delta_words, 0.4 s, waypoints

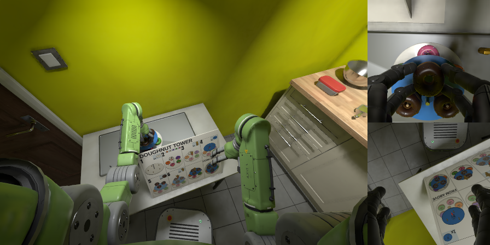R 199 603 227, 0 100 0, -100 0 8, 126, tips 18 -74 147, 18 74 147, -18 74 147, -18 -74 147. L -233 770 410, 4 99 -9, -94 0 -33, 35, tips 18 25 146, 18 -26 146, -18 -26 146, -18 26 146. Base. Camera 884, 0 81 58, 100 0 0

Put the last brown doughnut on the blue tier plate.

R right 0t500500500i500500500m500500500r500500500 L down 12 tipaway 0 close 15t500498499i500504499m500503500r500497500 B500500500
